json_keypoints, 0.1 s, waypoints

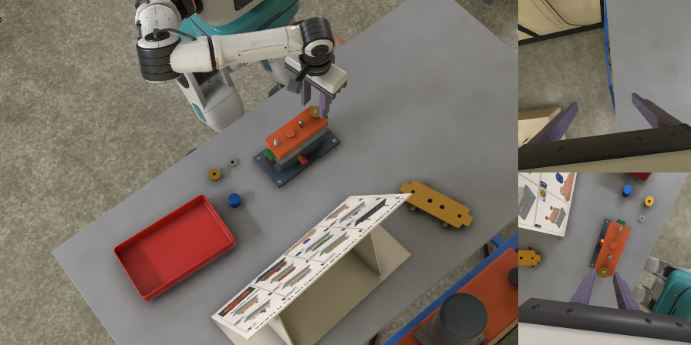R 437 -120 1071, 0 0 -100, -99 -16 0, 41. L 493 453 1059, 0 0 -100, 0 -100 0, 128. Base. Camera 1082 -727 2562, -36 24 -90, 65 76 -6
{"right": {"points": [437.7, -119.9, 1190.9, 467.2, -115.1, 1070.8, 407.2, -124.5, 1071.0]}, "left": {"points": [493.3, 452.9, 1178.8, 493.4, 379.0, 1058.7, 493.3, 527.0, 1058.8]}, "base": [0.0, 0.0, 0.000]}

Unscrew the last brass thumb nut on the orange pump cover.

{"right": {"points": [438.6, -119.0, 1187.0, 468.4, -117.0, 1066.9, 407.8, -120.9, 1067.2]}, "left": {"points": [493.3, 452.9, 1178.7, 493.5, 379.0, 1058.7, 493.3, 527.0, 1058.7]}, "base": [-0.1, 0.0, 0.001]}
